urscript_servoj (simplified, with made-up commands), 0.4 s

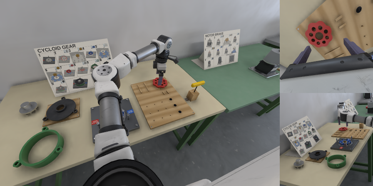R joints -2 98 89 70 83 94 42, 759 -345 77, -1 1 -100, -93 36 1, 109. Torso joints 605. Base. Camera 246 -27 535, 66 -24 -72, -34 -94 0
servoj([-0.0307, 1.7048, 1.5454, 1.2244, 1.4477, 1.6476, 0.7366])
rq_move(2)
set_torso([0.605])
set_base([0.000, 0.000, 0.0000])

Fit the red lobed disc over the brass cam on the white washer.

servoj([0.0833, 1.6577, 1.5872, 1.0637, 1.4881, 1.6011, 0.7752])
